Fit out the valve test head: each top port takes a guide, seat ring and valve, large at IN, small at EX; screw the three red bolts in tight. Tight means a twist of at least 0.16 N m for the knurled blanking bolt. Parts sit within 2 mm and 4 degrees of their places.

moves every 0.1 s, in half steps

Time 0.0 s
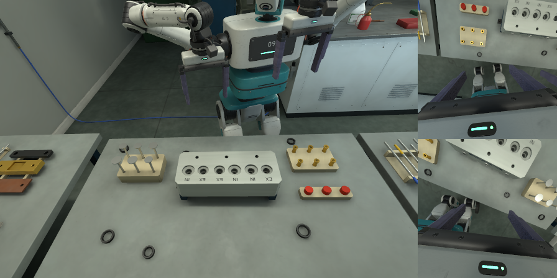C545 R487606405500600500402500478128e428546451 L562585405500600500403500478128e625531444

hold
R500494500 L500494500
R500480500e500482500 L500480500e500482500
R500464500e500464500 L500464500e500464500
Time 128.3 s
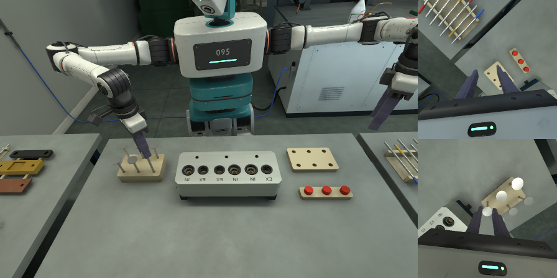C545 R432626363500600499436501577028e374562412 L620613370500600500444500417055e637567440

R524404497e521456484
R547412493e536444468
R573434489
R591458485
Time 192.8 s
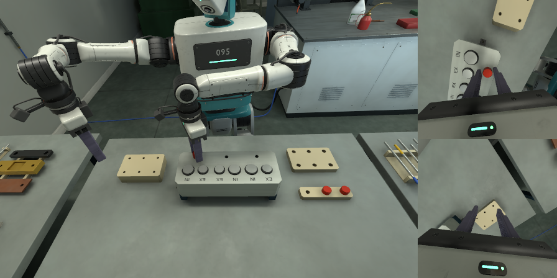C545 R402613352500600500436500577055e371560419 L476636363500600500456500590035e549570381

L500500500500396500500
L500500500500392500500
L500500500500390500500
L499502501500390500500
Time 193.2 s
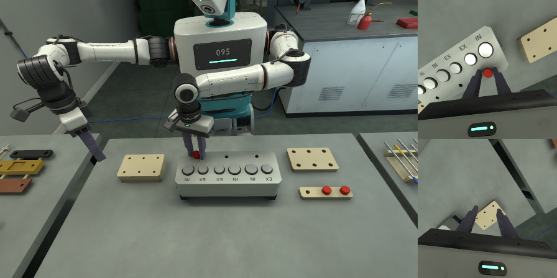C545 R402613352500600500436500577055e371560419 L476635363500600500405500530035e549569382

L499502501501390501500
L500500500501390501500
L501498499500390500500
L500500500500390500500
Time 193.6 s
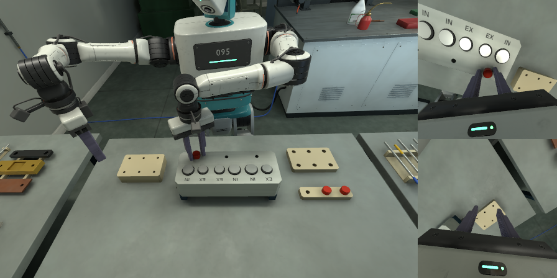C545 R402613352500600500436500577055e371560419 L476636363500600500414500450035e549568382

L500500500500390500500e499488501
L500500500500390500500
L500500500500390500500
L500500500500390500500
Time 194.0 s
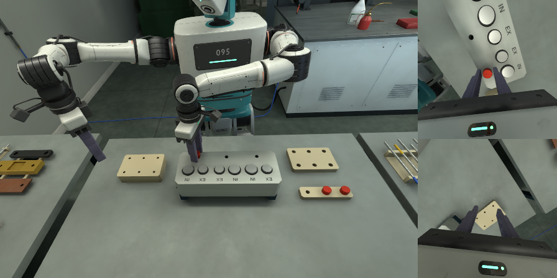C545 R402613352500600500436500577055e371560419 L476636363500600500469500405035e549566382

L500500500500390500500
L500500500500392500500
L500500500500392500500
L500500500500390500500
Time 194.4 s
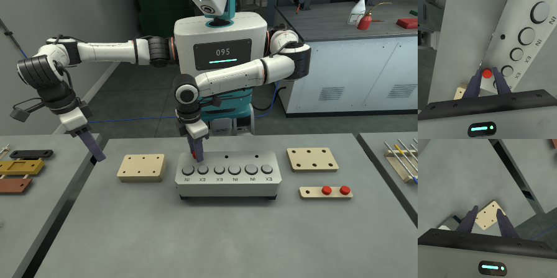C545 R402613352500600500436500577055e371560419 L476636363500600500558500418035e549564382

L500500500500390500500
L500500500500390500500
L500500500500390500500
L500500500499390499500
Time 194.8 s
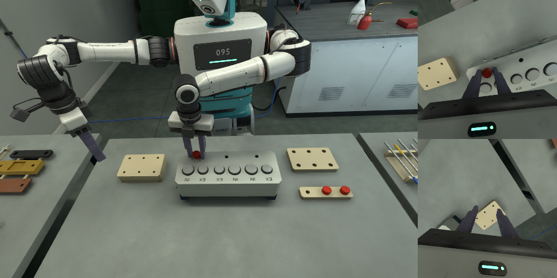C545 R402613352500600500436500577055e371560419 L476636363500600500599500488035e549562383

L500500500499390499500e494480505
L499498501500390500500
L500500500500390500500
L500500500500390500500
